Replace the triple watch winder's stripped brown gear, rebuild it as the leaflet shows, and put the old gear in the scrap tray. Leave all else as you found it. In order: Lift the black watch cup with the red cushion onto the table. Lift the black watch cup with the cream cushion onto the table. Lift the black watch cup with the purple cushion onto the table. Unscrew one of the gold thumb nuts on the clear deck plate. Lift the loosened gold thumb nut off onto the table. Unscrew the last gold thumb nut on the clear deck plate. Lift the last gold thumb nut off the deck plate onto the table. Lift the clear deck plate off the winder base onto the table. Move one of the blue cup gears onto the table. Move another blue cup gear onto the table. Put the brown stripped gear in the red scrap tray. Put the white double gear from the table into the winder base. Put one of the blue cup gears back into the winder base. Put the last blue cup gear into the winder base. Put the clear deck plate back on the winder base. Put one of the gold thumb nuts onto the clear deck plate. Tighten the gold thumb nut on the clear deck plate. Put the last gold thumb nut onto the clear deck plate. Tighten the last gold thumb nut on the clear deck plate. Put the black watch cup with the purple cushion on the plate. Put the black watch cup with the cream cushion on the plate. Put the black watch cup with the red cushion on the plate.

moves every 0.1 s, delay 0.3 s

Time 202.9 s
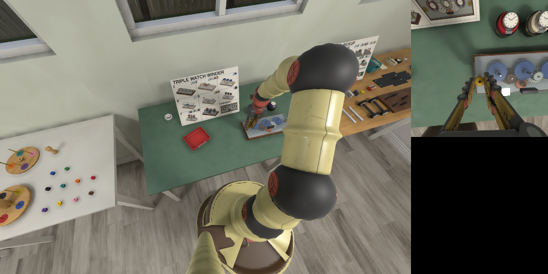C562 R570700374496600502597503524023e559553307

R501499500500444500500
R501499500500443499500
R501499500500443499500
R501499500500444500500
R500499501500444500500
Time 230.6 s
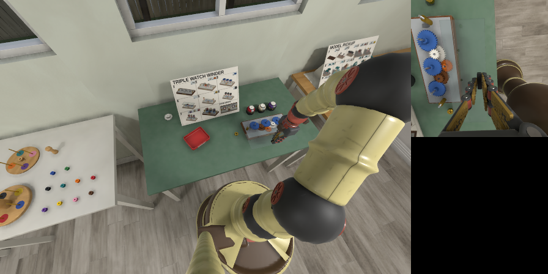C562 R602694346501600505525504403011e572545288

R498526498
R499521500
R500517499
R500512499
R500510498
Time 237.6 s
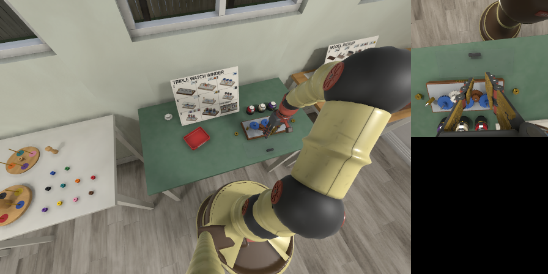C562 R596692358504600498402504479030e568546293

R493496511501520500500
R493496511501520500500
R493497511500520501500
R494497510500521501500
R494497511500521500500
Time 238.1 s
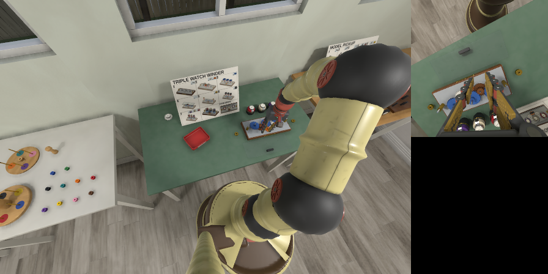C562 R593690363504600497401504514030e567546295

R494497511501520500500
R494498512501520500500
R495500511500520500500
R495502510500520500500
R495503510500520500500
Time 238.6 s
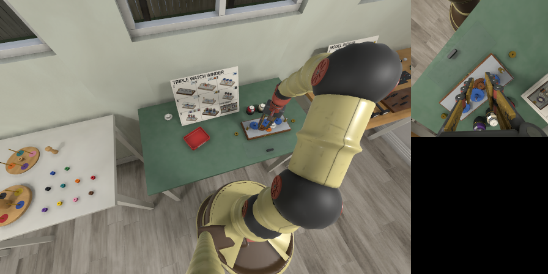C562 R591689369502600496412504548030e566548299

R495504509500520500500
R495505509500520500500
R495505509501520500500
R495505509501521500500
R495505509501521500500
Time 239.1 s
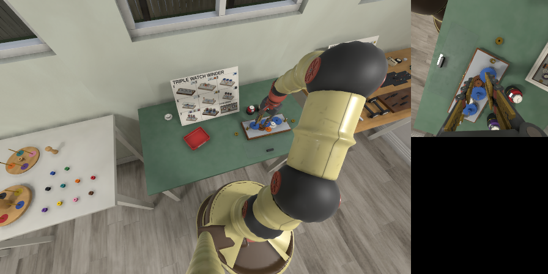C562 R588691374501600495434504575030e565550303

R495504509500520500500
R496503508500516500500
R497502505500511500500
R498500502501506500500
hold
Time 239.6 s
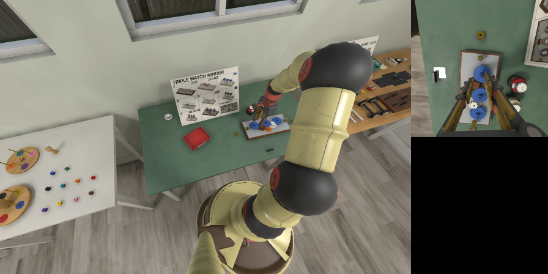C562 R586694379499600495465504594030e565553308

hold
hold
hold
R500500499
R500502498
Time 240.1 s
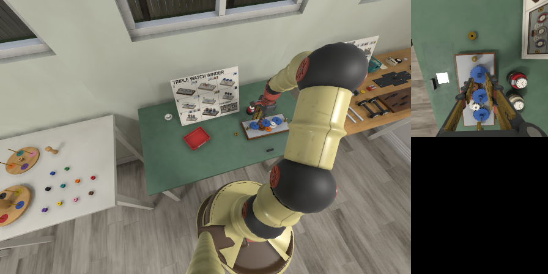C562 R585695380499600496476504597030e565554309

R500504498
R499505498
R499505499
R500504499
R500504499
R500504499
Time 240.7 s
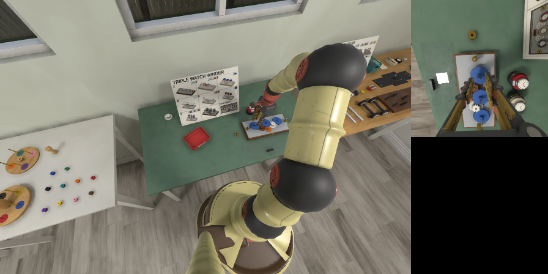C562 R585697380499600496475504597030e565555310

R500505499
R500504499
R500504499
R499504499
R499505499
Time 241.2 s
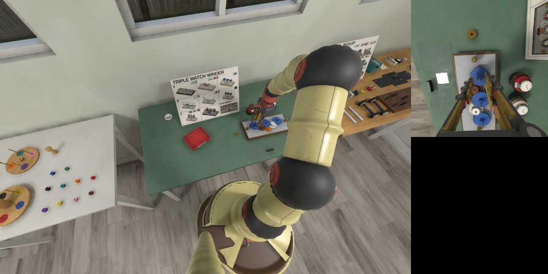C562 R585700380498600496475504597030e566556311

R499504499
R500502499
hold
hold
hold
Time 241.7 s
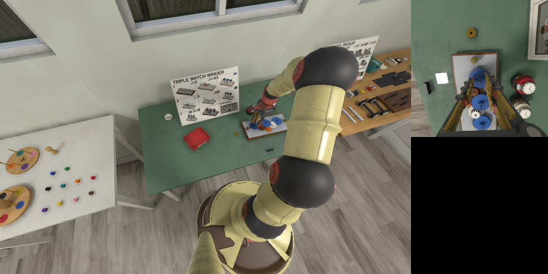C562 R585703380499600496475504597030e566558313

hold
R499499499
R499500499
hold
R500500498
R499500498
hold
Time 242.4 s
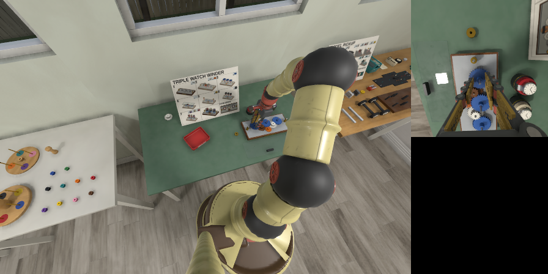C562 R585704380499600496475504597030e566558313

R499500499
hold
hold
hold
R500498499500500500480
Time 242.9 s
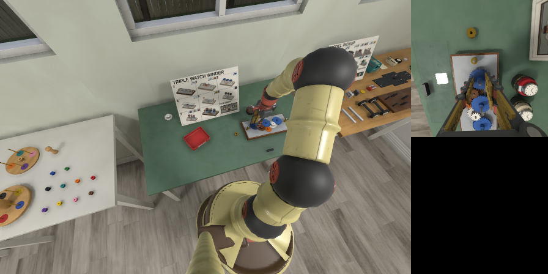C562 R585705380499600496475504597030e566559313

R500499500
hold
hold
hold
hold
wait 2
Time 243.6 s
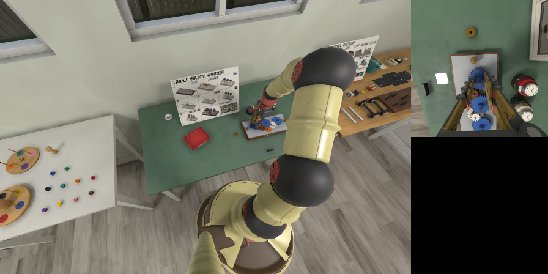C562 R585705380498600496475504597025e566559314

R500499499500500500494
hold
hold
R500498499500500500504
hold
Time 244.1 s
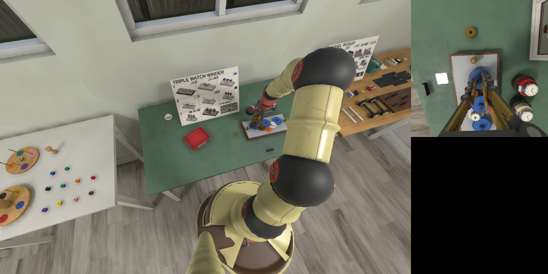C562 R585705380498600496475504597013e566559314

R500496499
R499494499
R499493499
R500493499
R500494498
R500493498
R500493498
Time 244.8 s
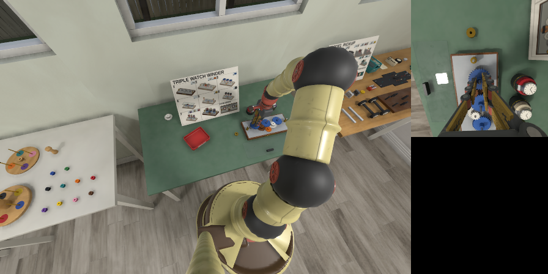C562 R585704380498600496475504597013e566558313

R500493499
R500493499
R500493499
R500493498
R500493497
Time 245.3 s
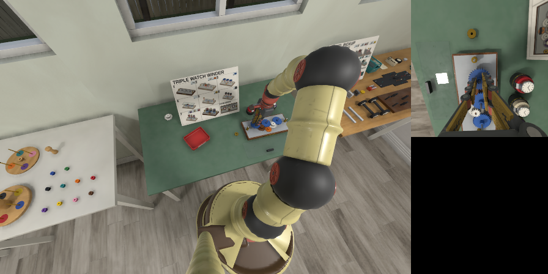C562 R585701380498600496475504597013e566557311

R499493497
R499493498
R499493498
R499493498
R499493498
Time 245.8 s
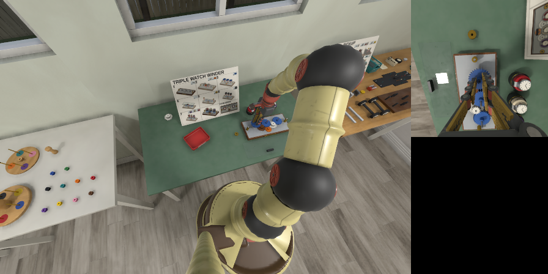C562 R585699379498600496475503597013e566555310

R499493498
R499492499
R499492500
hold
hold
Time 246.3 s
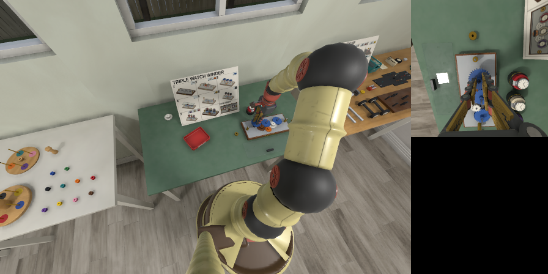C562 R585696379498600496475504597013e565554309

hold
R498498499
R495497500
R489495501
R483494503
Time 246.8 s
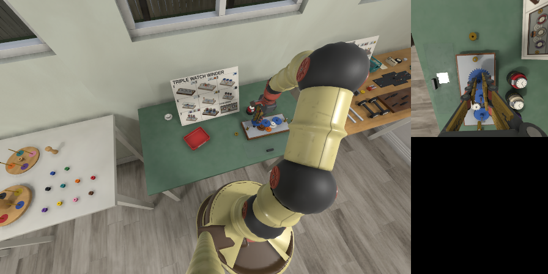C562 R585694380498600496475504597013e565553308

R476496505
R470499507
R467500508
R467500509
R467499508
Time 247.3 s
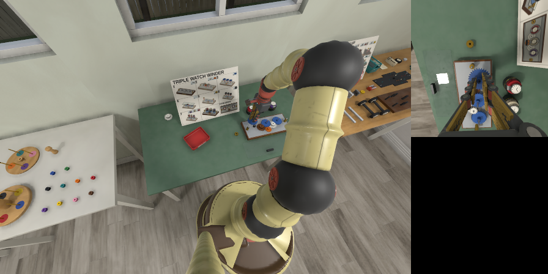C562 R577693382499600496475504597013e562553308

R468498508
R468497508
R469498508
R473505505
R479512503
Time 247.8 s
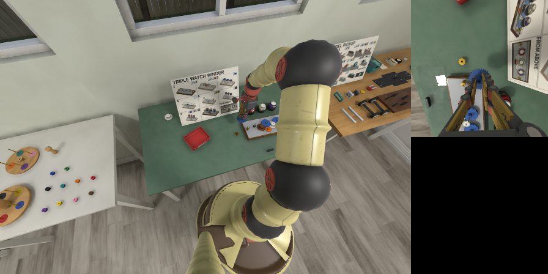C562 R561693386499600496475504597013e555554311

R488521501
R495525500
R500526498
R502523498
R502518498
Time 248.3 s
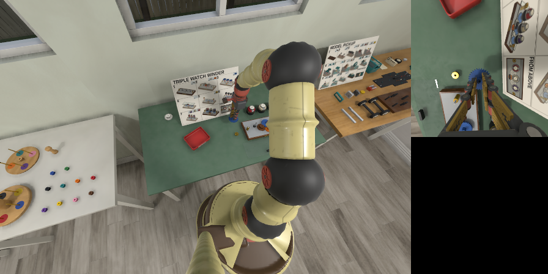C562 R550700389499600495475504597013e549557315

R501513498
R500508499
R500506499
hold
hold
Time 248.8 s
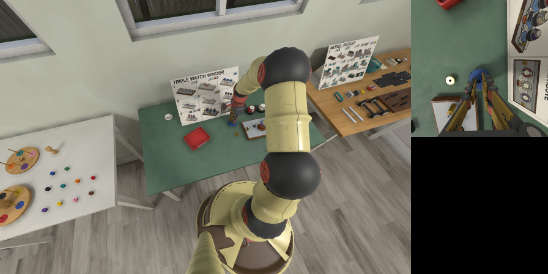C562 R550710388498600495475504597013e549563320

hold
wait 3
R502499499
hold
hold
hold
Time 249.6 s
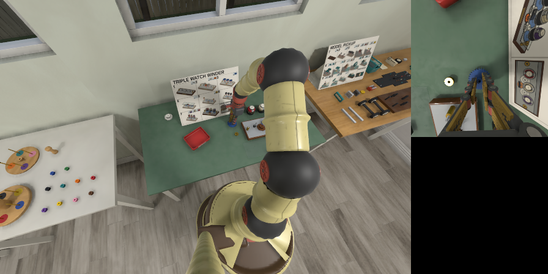C562 R550711388498600496475504597013e549564321

hold
R500499499
R500500499
hold
R500500499
R500500499
R500501499
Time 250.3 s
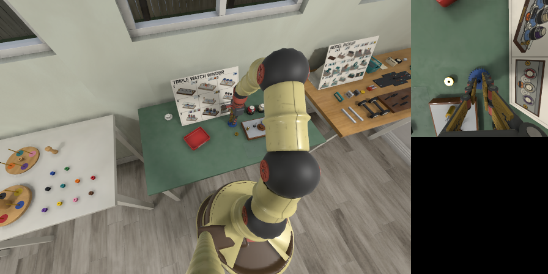C562 R550712388499600496475504597013e549564321

R501500499
R501500499
R501500499
R501501499
R501501499
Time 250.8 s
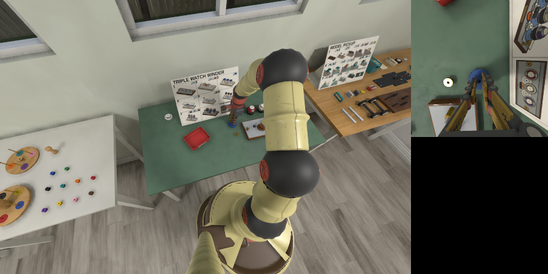C562 R550713388499600496475504597013e549565322

R501501499
R501498499
hold
hold
hold
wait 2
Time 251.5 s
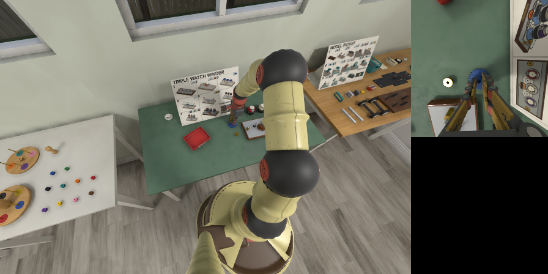C562 R551713388498600496475504597013e549565322

R500498499500500500515
hold
hold
R501498500
hold
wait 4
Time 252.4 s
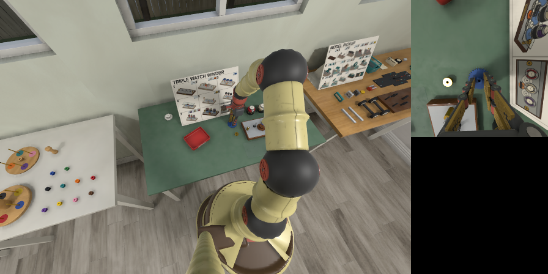C562 R551713388499600496475504597026e549565322

hold
R500495498
R500491498
R499483498
R499476498
R499467499
R501463499
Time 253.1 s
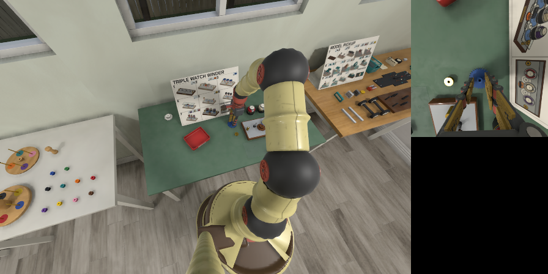C562 R550711388499600496475504597029e549564321

R506463499
R514469498
R526480497
R536489496
R543496496
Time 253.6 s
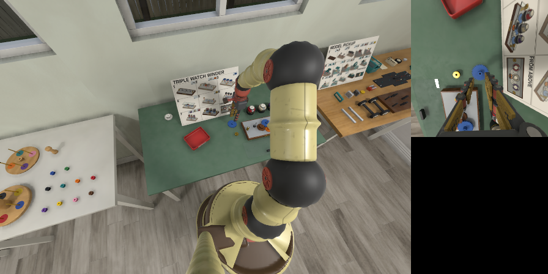C562 R551696388499600496475503597029e550556314

R544497497
R543497497
R541496497
R540495497
R541494497
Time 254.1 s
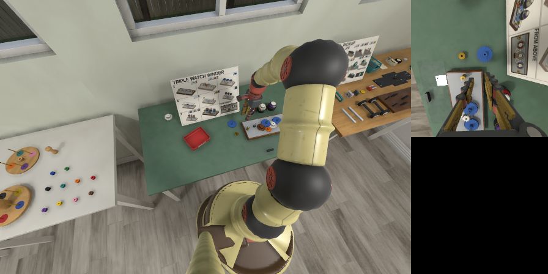C562 R570692387498600496475504597029e557554311

R542495495
R542496495
R540497496
R536498497
R526506497
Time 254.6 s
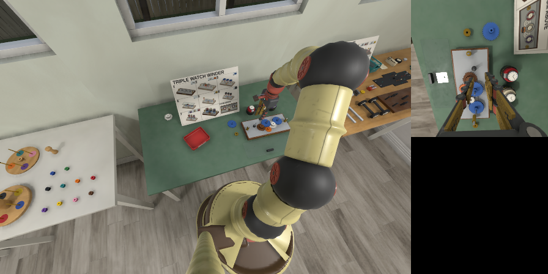C562 R590690385498600496475504597029e566554310

R515513497
R506520499
R501521500
R499519499
R499513498
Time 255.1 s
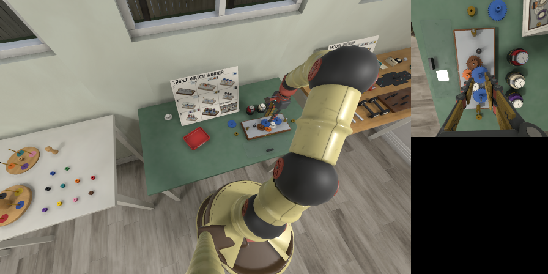C562 R604694384498600495475504597029e574557311

R499508497
R499504498
R499502498
hold
hold
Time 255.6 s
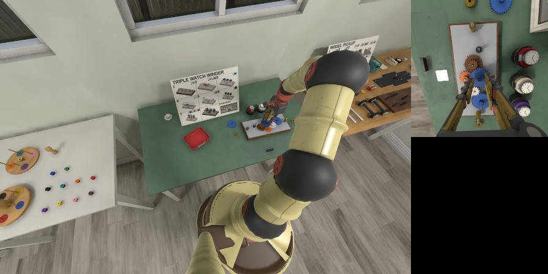C562 R604702384498600495475504597029e575561315

hold
hold
hold
R498498499
hold
R498498499
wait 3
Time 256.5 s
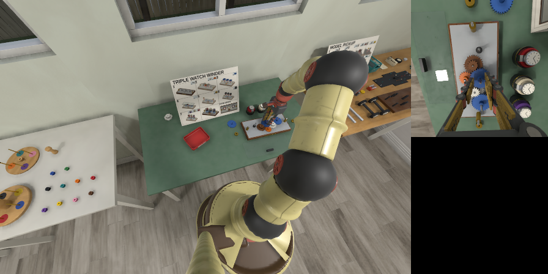C562 R604703384498600496475504597029e575562315

R500500499
R500501499
R500502499
R500502500
R500502499
R500502499
R499501499
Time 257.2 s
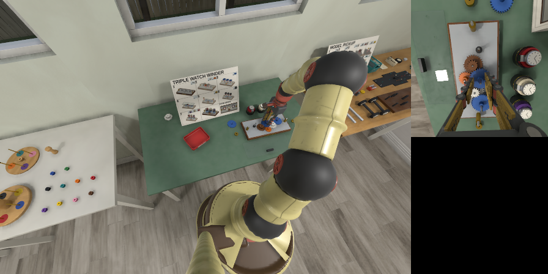C562 R604704384498600495475504597029e576562316

R499500499
R499499499
hold
hold
R499498500500500500481
R498499500
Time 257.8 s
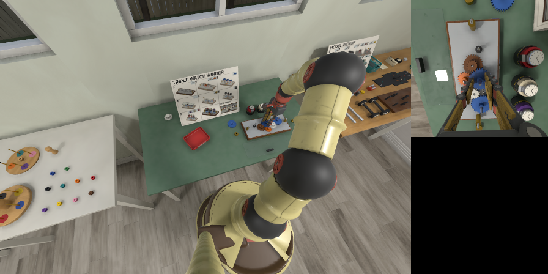C562 R604705384498600495475504597029e576563316

hold
hold
hold
hold
hold
R500498499501500500494
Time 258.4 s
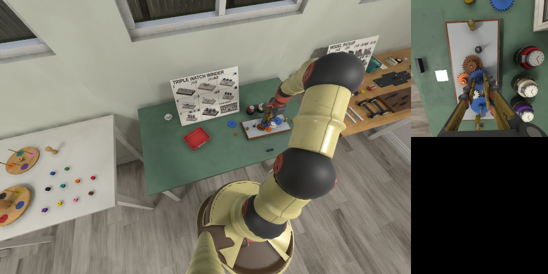C562 R604705384498600495475504597016e576563317

hold
R499498499500500500504
hold
hold
hold
